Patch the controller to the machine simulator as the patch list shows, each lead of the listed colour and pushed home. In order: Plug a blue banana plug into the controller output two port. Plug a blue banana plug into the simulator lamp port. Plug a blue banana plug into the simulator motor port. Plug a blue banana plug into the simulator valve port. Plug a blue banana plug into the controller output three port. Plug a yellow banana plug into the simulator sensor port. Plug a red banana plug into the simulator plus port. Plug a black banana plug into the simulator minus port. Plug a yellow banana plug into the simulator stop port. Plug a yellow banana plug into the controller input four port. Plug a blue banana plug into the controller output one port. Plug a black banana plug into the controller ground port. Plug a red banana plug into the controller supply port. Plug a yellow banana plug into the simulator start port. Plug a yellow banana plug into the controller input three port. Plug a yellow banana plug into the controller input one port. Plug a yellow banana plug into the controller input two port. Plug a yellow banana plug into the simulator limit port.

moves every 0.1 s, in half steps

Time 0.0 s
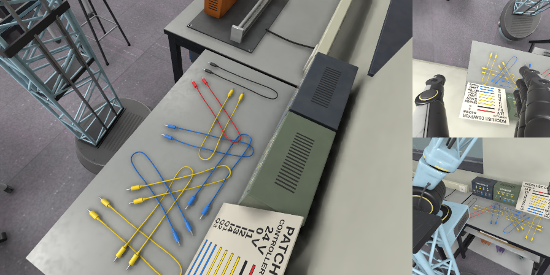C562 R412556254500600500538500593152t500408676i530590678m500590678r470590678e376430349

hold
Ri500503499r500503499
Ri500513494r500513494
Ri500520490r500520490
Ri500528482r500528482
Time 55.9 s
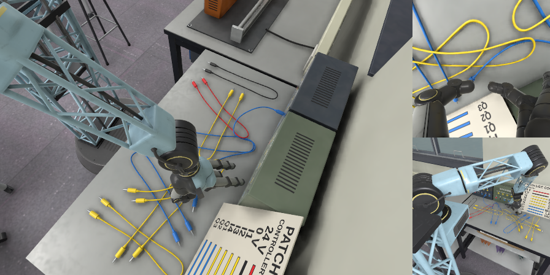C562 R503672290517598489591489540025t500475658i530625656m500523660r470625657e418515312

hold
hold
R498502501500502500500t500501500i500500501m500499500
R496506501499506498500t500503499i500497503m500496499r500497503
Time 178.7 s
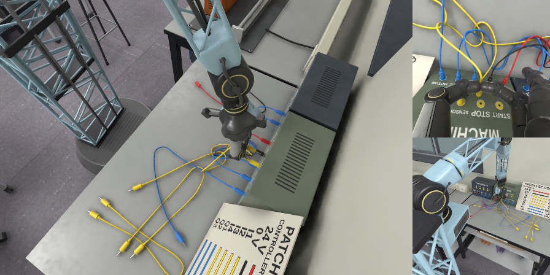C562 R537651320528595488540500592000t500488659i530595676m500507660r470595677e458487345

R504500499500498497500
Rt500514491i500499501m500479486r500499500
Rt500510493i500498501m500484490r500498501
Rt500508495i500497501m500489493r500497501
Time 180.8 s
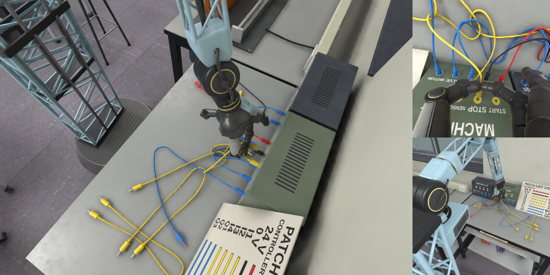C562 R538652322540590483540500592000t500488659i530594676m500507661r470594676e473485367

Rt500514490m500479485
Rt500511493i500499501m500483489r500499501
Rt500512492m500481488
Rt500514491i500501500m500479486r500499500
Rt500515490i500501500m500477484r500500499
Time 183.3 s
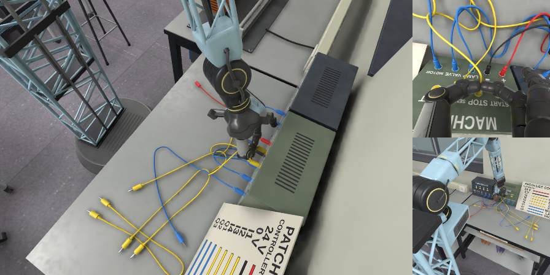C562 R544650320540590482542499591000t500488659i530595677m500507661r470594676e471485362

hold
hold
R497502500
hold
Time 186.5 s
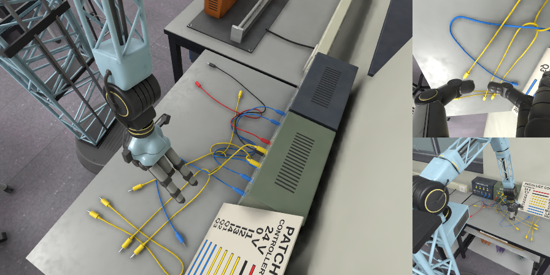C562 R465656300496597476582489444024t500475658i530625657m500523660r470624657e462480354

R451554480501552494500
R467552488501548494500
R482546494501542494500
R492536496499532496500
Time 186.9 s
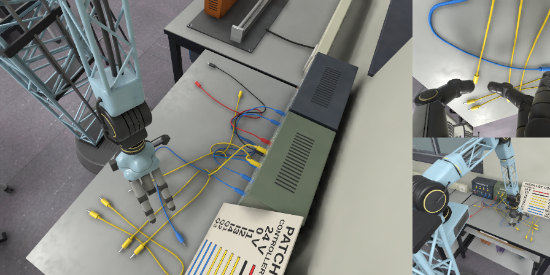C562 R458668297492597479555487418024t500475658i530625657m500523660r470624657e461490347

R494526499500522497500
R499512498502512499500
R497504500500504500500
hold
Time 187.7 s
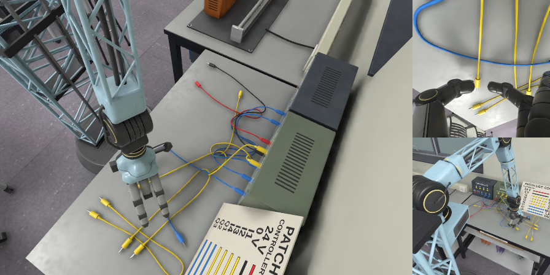C562 R457671297491598480546486412024t500475658i530625657m500523660r470624657e462494346

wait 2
R500502500t500502500m500498500
R501506502t500501500m500499500
R500508503500502500500t500504499i500498501m500494498r500498502
R500510503t500501500i500500499m500499500r500501500
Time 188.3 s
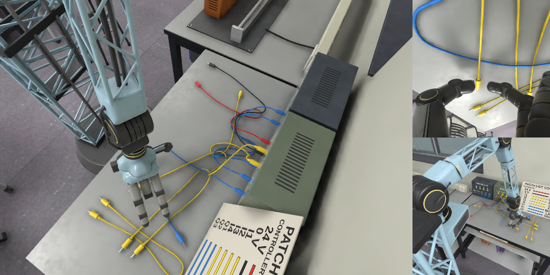C562 R457672297491598480545486412021t500476658i530624658m500521660r470624657e462495346

R501510502500504500500i500500499m500499500
R501512502t500505498i500498502m500492497r500496503
R500512503t500502500i500501500m500499500r500499500
R500510503t500503499i500499501m500495498r500498501
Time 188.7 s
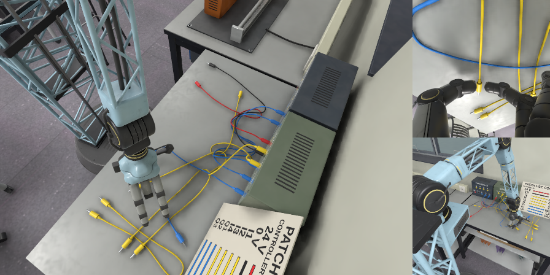C562 R457675298490598480544486411013t500479657i530623658m500515658r470622659e463497346

R500510500t500507497i500493506m500490496r500495504
R500510500t500500501i500501499m500502502r500502499
R500510500
R500510500
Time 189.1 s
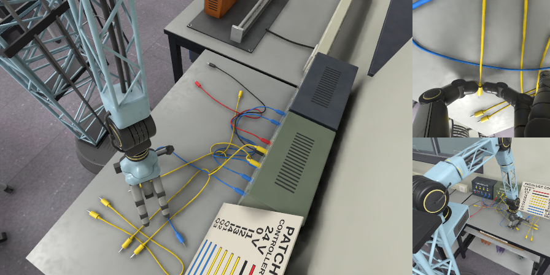C562 R457677298490598480544486411010t500481657i530623659m500515659r470623658e463499346

R500512500
R500512500
R500510500
R500498500
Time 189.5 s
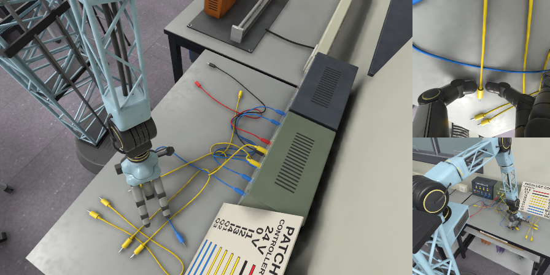C562 R457679298490598480544486411014t500481657i530625657m500518660r470625657e463501346

R500498500
Rt500499501
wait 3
Rt500501500m500498500
Rt500505500m500495500
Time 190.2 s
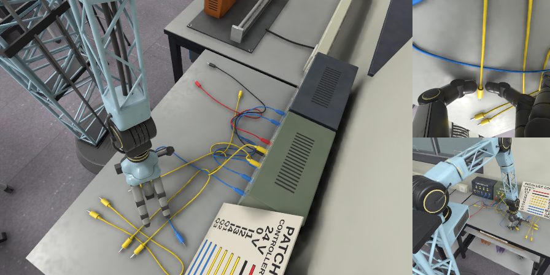C562 R457679298490598480544486411013t500480658i530625657m500517660r470625657e463501346

hold
Rm500495500
Rt500504500m500495500
Rm500495500
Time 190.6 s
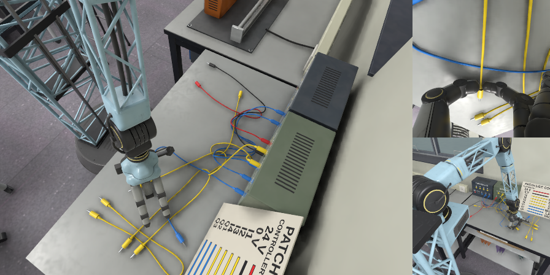C562 R457679298490598480544486411002t500485658i530625657m500511660r470625657e463501346

Rt500504500m500495500
Rt500504500m500496500
Rt500504500m500495500
Rt500505499m500494499
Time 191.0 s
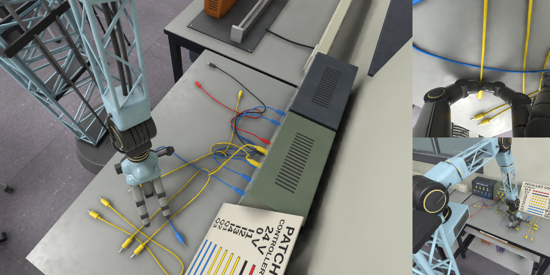C562 R457679298490598480544486411000t500488659i530625657m500508662r470625657e463501346

Rt500500499m500498498
Rt500506496i500497502m500490494r500498502
R500500500t500511493i500493506m500482488r500494505
R500492500t500512492i500493506m500480487r500493506
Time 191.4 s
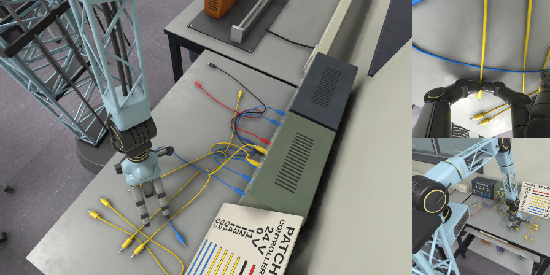C562 R457679298490598480544486411000t500488659i530622659m500508661r470623659e463501346

R500484500t500509495i500492506m500486492r500492506
R500476500t500508496i500492506m500488493r500492506
R498470501i500492506r500492506
R498478501t500508495i500492505r500492505
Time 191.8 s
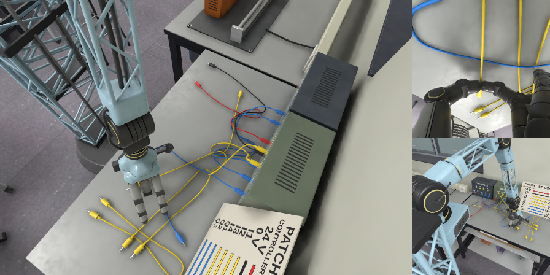C562 R457673298491598480544486411000t500488659i530612667m500508661r470612667e463496347

Ri500492505r500492505
Ri500492505r500492505
Ri500492505r500492505
Ri500492504r500492504
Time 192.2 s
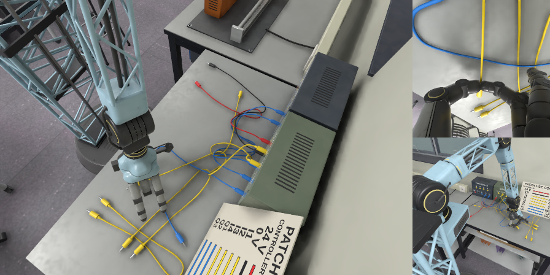C562 R457673298490598480544486411000t500488659i530602673m500508661r470603673e463495347

R501498502r500495503
R513488510500494500500r500497501
R527474522500484500500i500496501r500497501
R546458535501474502500r500498501
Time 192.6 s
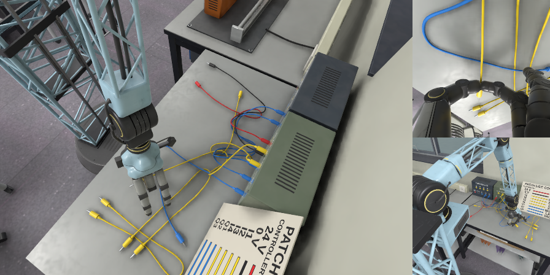C562 R460670300492598480549486414000t500488659i530597675m500508661r470598675e464492349

R559446548500466503500i500498501m500486491r500497501
R569440555500460503500t500510494m500484490
R574440561501456504500t500511493m500482488
R577442564501454504500t500512492m500480487
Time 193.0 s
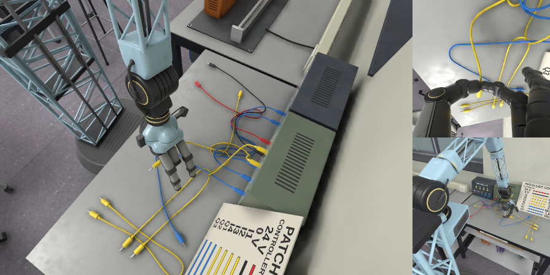C562 R477656313497597478575488435000t500488659i530595676m500508661r470595676e469480362

R581444566501454504500t500514491m500478485
R582448568499452506500t500515490m500476483
R588454568498450504500
R587466571500448503500
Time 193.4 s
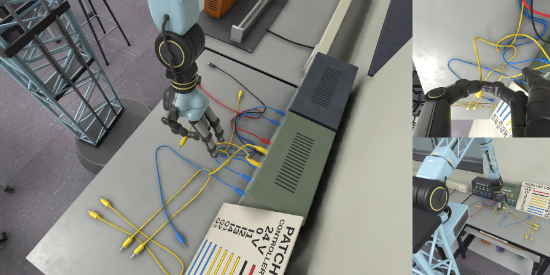C562 R495645328502597477594490468000t500488659i530595676m500507661r470595676e473471378

R587474571500448503500
R589482570498446504500
R593486569498446504500
R592492567497446502500
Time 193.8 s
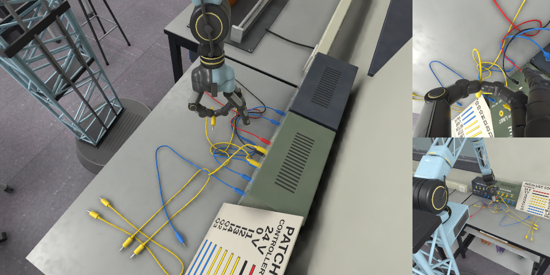C562 R516642344509597478599493509000t500488659i530595676m500507661r470595676e476468389

R588496563497446502500
R588502560497446502500
R590504556496444501500
R588510550497444500500
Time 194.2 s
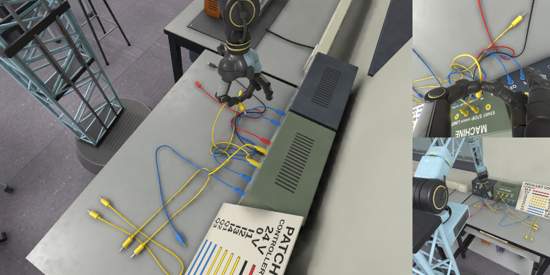C562 R535642357516597480587496550000t500488659i530595676m500507661r470595676e479470394

R584514545497446500500
R583520531497444500500
R579524516496444498500
R567526501496452498500
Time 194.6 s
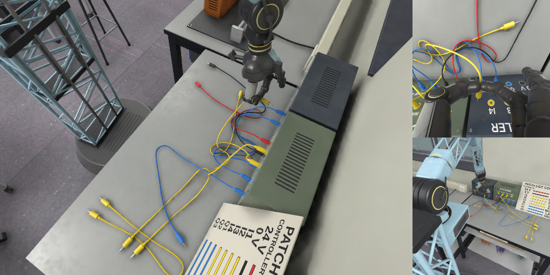C562 R553647363522596485559499581000t500488659i530595676m500507661r470595676e481479388

R552526492499460498500
R537520489499470498500
R526514487500480497500
R512508493500490497500
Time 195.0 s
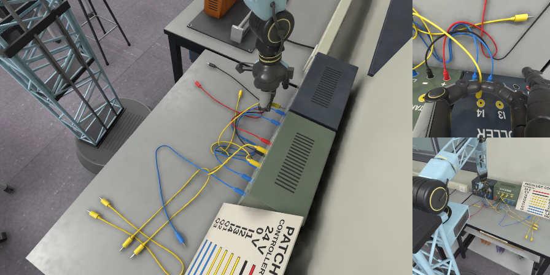C562 R561651361525596489541500591000t500488659i530595676m500507661r470595676e480488377

hold
Rt500513492i500499501m500481487r500499501
Rt500509494i500497501m500486491r500497501
Rt500508495i500498501m500488493r500498501
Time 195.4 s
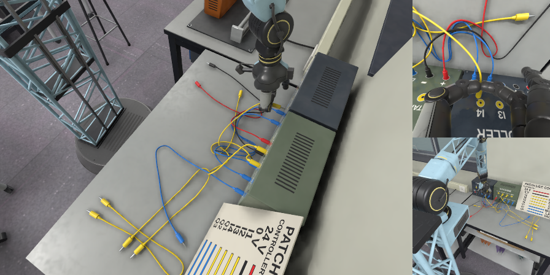C562 R561651361526596489541500591000t500488659i530593677m500507661r470593677e480488376

Ri500499500r500499500
R500500500i500501499r500501499
hold
R500500500500498500500i500501499r500502499
Ri500501500
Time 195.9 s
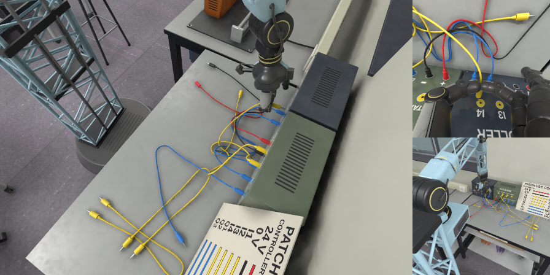C562 R561651361526596489540500591000t500488659i530593676m500507662r470593676e480488376

Rr500501500
Ri500501500
hold
R502500503
R507498509
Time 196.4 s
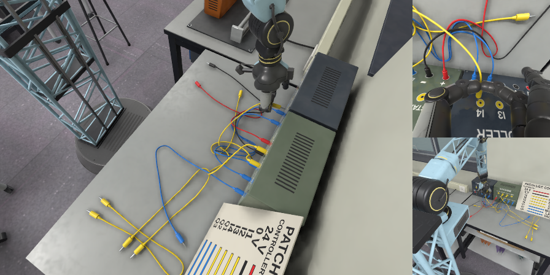C562 R562651361526596489540499592000t500488659i530594676m500507662r470594676e480488376

R507498512
R505498506
hold
hold
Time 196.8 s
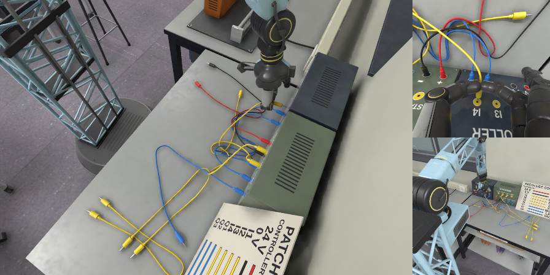C562 R563651362526596489540500592000t500488659i530594676m500507662r470594676e480488377

hold
hold
hold
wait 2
R500498500
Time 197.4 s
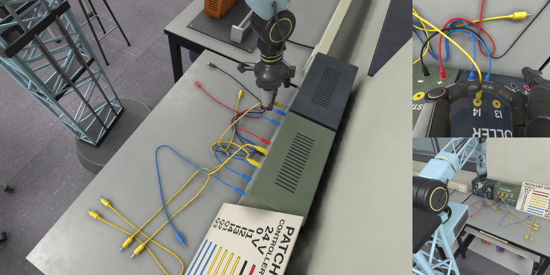C562 R563651362526596489540499592000t500488659i530594676m500507662r470594676e480488377

R502496499
R505498496
R509502495
R509502495
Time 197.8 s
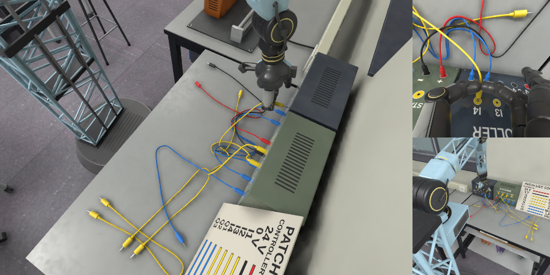C562 R564651362526596489540500592000t500488659i530594676m500507662r470594676e480489376

R506498498
R503492498
R506490498t500509494m500486491
R508490497t500510493m500484489
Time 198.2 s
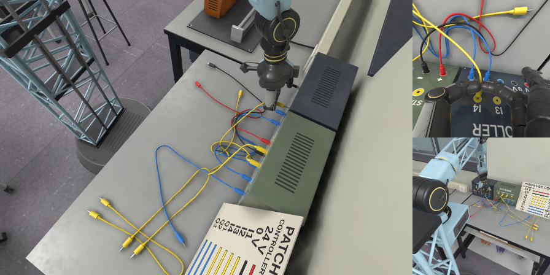C562 R565650361526596489540499592000t500488659i530594676m500507662r470594676e480489376

R509494495t500512492m500482488
R512498493t500514491m500479485
R512500493t500515490m500477484
R513498494m500476483
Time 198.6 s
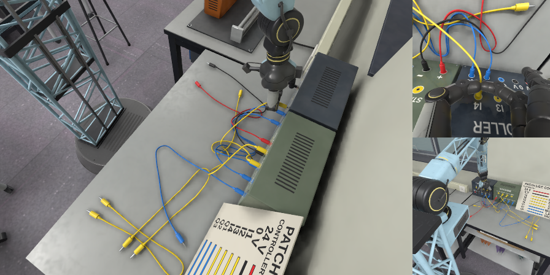C562 R566649360526596489540500592000t500489659i530594676m500507661r470594676e480490375

R517496492
R518498491
R517500492
Rt500515490
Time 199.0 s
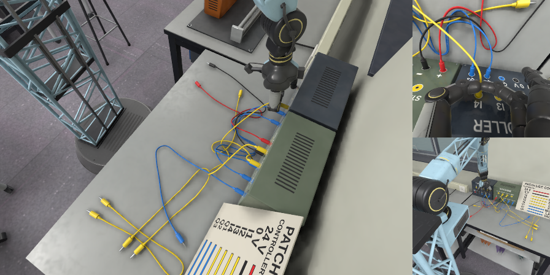C562 R568649360525596489540500591000t500489659i530594676m500507661r470594676e480491374

hold
hold
R508498497t500513491i500502499m500479485r500502499
R502496499t500504495i500513493m500492491r500513493
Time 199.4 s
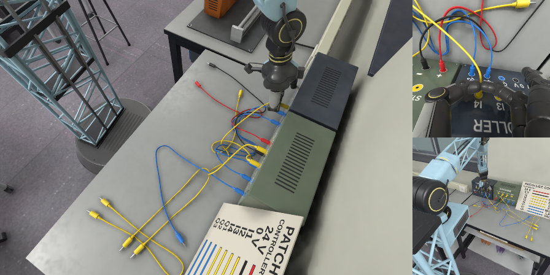C562 R568649360526596489540500591000t500489659i530595676m500507661r470594676e480491374

R502490499t500492498i500521488m500508497r500521488
R502482499t500487500i500520488m500515499r500523486
R502476499t500485502i500516489m500517501r500520486
R499472498t500488501i500512490m500511502
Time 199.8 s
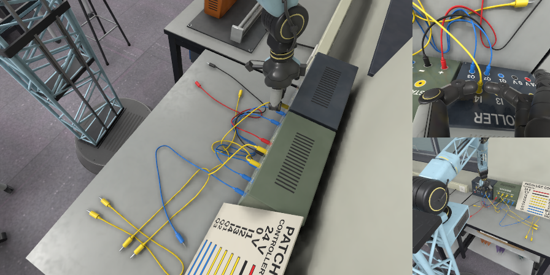C562 R568646360526596489540499592016t500479658i530616664m500519660r470619662e479488374

R488468507t500495500i500509493
R476460511500502500500t500499499
R467460506501506502500
R459466494504510502500t500501500
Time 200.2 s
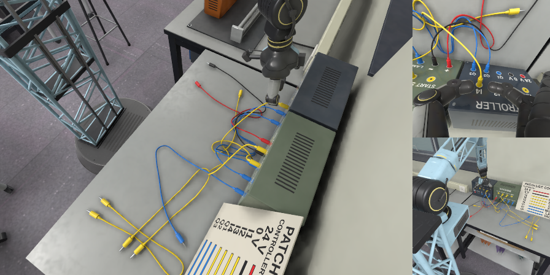C562 R563638361526596489542499591025t500474658i530625656m500523660r470624657e476479376

R442476469506514501500
R427486443505514503500
R419494427505512503500
R416502416506512501500
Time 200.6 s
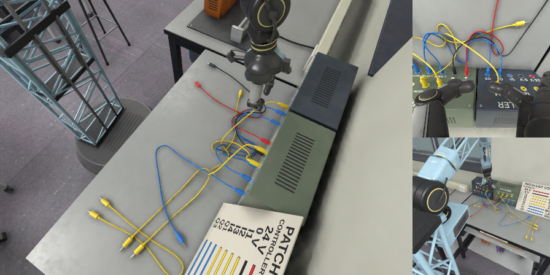C562 R548634350524597490551497586025t500475658i530625657m500523660r470625657e468472368

R415506412506512501500
R413510413504512502500
R415512412504510502500
R418516409503510500500
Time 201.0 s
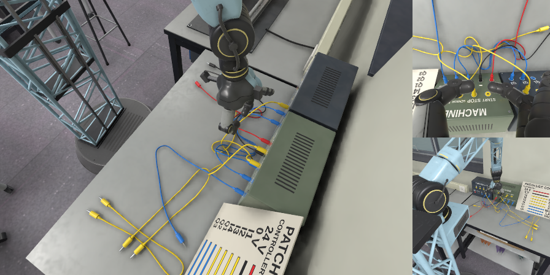C562 R530636331522597491558494581025t500475658i530625657m500523660r470625657e456470354

R418518407504510499500
R418520409506510501500
R418522409504510502500
R419524408503510500500
